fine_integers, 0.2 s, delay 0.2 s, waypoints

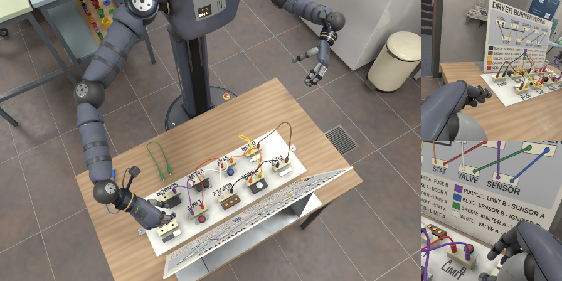R 610 -456 99, -1 54 -84, 99 14 8, 10, tips 15 29 125, 15 65 125, 6 44 74, -10 40 66, -21 39 59. L 399 237 141, -15 -79 -59, -96 25 -9, 96, tips 15 12 123, 21 -106 124, 4 -106 125, -13 -107 122, -28 -104 102. Camera 941 -442 1131, -42 20 -89, 51 86 -4
60958,-45569,9927,-17485,-20658,-5903,1034,1495,2884,12475,1500,6483,12507,629,4352,7397,-978,4006,6596,-2135,3929,5941,39892,23675,14073,13824,-18726,8010,9600,1504,1197,12309,2109,-10566,12424,402,-10619,12530,-1254,-10691,12154,-2814,-10437,10222

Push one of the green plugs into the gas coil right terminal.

59083,-46792,9927,-16828,-22509,-5495,23,1545,3534,12325,1550,6133,12457,615,4363,7395,-981,4047,6591,-2082,3925,5881,39852,23733,14036,13806,-18741,8013,9600,1502,1196,12309,2111,-10564,12424,402,-10618,12530,-1256,-10691,12154,-2815,-10436,10223
